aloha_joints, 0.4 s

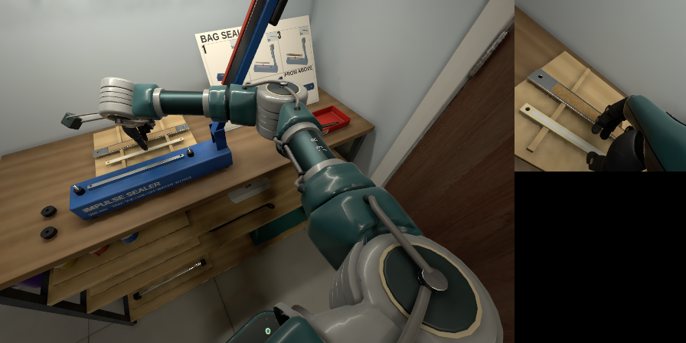R joints 85 28 -85 81 -130 74 -114, 695 -70 55, 4 0 -100, 99 -16 4, 23, tips 14 28 124, 24 66 125, 6 66 125, -10 40 66, -21 39 59. Torso joints 520. Base. Camera 115 -50 478, 51 -40 -77, -62 -79 0
[1.492, 0.492, -1.485, 1.415, -2.267, 1.295, -1.982, 0.24, 0.014, 0.028, 0.124, 0.024, 0.066, 0.125, 0.006, 0.066, 0.125, -0.010, 0.040, 0.066, -0.021, 0.039, 0.059, 0.520, 0.000, 0.000, 0.000]

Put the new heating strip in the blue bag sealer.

[1.483, 0.495, -1.490, 1.416, -2.280, 1.280, -1.974, 0.25, 0.015, 0.028, 0.124, 0.024, 0.066, 0.125, 0.006, 0.066, 0.125, -0.010, 0.040, 0.066, -0.021, 0.039, 0.059, 0.520, 0.000, 0.000, 0.000]
